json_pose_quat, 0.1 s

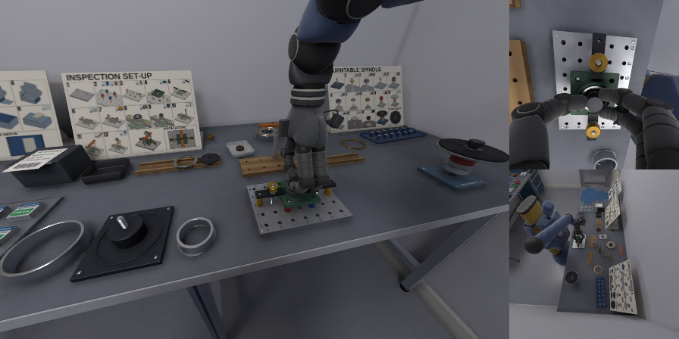R 448 -123 62, -8 -1 -100, -98 -17 8, 16, tips 0 -21 159, 15 16 160, -15 17 160. Base. Head -3 34. Camera 141 -9 316, 83 -4 -56, -5 -100 0
{"arm": {"position": [0.448, -0.123, 0.062], "rotation": [0.029, 0.763, -0.645, -0.025], "gripper": 0.016, "thumb": [0.000, -0.021, 0.159], "index": [0.015, 0.016, 0.160], "middle": [-0.015, 0.017, 0.160]}, "base": [0.000, 0.000, 0.000], "head": [-0.053, 0.594]}

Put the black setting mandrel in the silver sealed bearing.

{"arm": {"rotation": [0.030, 0.764, -0.645, -0.025], "thumb": [0.000, -0.022, 0.159], "index": [0.015, 0.017, 0.160], "middle": [-0.015, 0.018, 0.160]}}
